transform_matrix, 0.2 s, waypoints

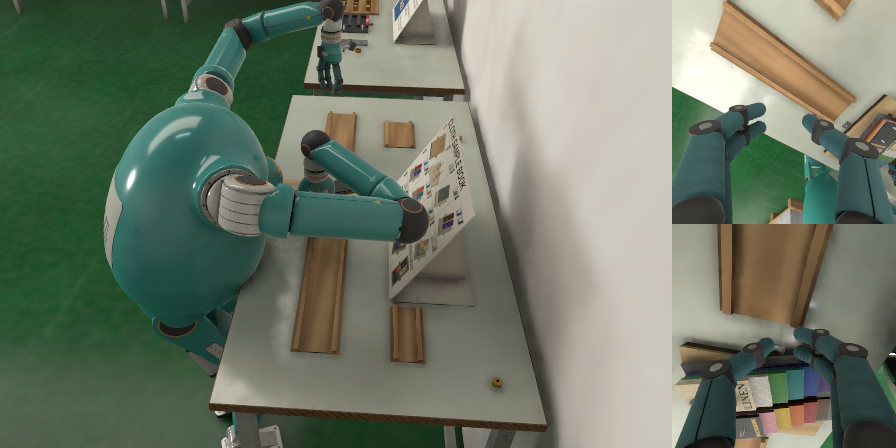R 269 -44 887, 0 1 -100, -99 14 0, 21, tips 0 -20 146, 12 19 147, -12 18 147. L 450 380 1042, 0 0 -100, 13 -99 0, 40, tips 0 29 145, 12 -28 146, -12 -28 146. Base. Camera -58 -1113 1813, 26 72 -64, 94 -33 1
right matrix: -0.135 -0.991 -0.002 0.269 -0.991 0.135 0.009 -0.044 -0.008 0.003 -1.000 0.887; gripper: 0.021; thumb: 0.000 -0.020 0.146; index: 0.012 0.019 0.147; middle: -0.012 0.018 0.147
left matrix: 0.992 0.127 -0.005 0.450 0.127 -0.992 -0.003 0.380 -0.005 0.002 -1.000 1.042; gripper: 0.040; thumb: 0.000 0.029 0.145; index: 0.012 -0.028 0.146; middle: -0.012 -0.028 0.146
base: 0.000 0.000 0.000

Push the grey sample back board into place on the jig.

right matrix: -0.135 -0.991 -0.001 0.269 -0.991 0.135 0.010 -0.044 -0.010 0.002 -1.000 0.883; middle: -0.012 0.019 0.147
left matrix: 0.992 0.128 -0.005 0.450 0.128 -0.992 -0.003 0.380 -0.005 0.002 -1.000 1.042; thumb: 0.000 0.029 0.146; index: 0.012 -0.027 0.146
